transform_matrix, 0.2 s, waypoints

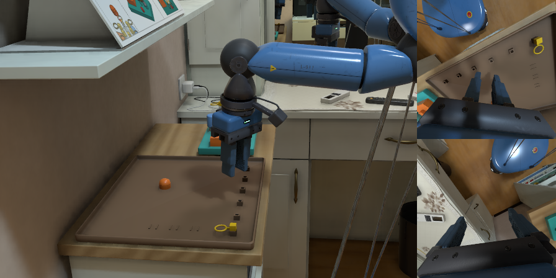R 334 -391 157, 0 0 -100, 0 100 0, 94. L 322 287 82, 11 -5 -99, 31 95 -1, 27. Base. Camera -92 1110 481, 47 -81 -34, -87 -48 -5
right matrix: -1.000 0.000 0.000 0.334 0.000 1.000 0.001 -0.391 0.000 0.001 -1.000 0.157; gripper: 0.094
left matrix: -0.943 0.315 0.107 0.322 0.311 0.949 -0.047 0.287 -0.116 -0.011 -0.993 0.082; gripper: 0.027
base: 0.000 0.000 0.000

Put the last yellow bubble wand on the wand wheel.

right matrix: -1.000 0.000 0.000 0.334 0.000 1.000 0.000 -0.391 0.000 0.000 -1.000 0.157
left matrix: -0.975 0.188 0.118 0.312 0.187 0.982 -0.022 0.312 -0.120 0.000 -0.993 0.075
